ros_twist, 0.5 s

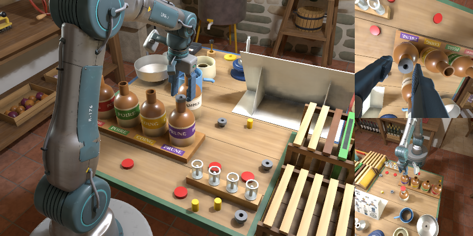R 507 -192 228, 5 9 -99, 48 87 11, 48. Base. Camera -410 -293 829, 79 9 -61, 8 -100 -4

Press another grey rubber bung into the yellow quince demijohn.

twist: {linear: {x: -0.049, y: -0.142, z: 0.014}, angular: {x: -0.03, y: -0.05, z: -0.40}}
gripper: {position: 0.043}
cmd_vel: {linear: {x: 0.000, y: 0.000}, angular: {z: 0.000}}
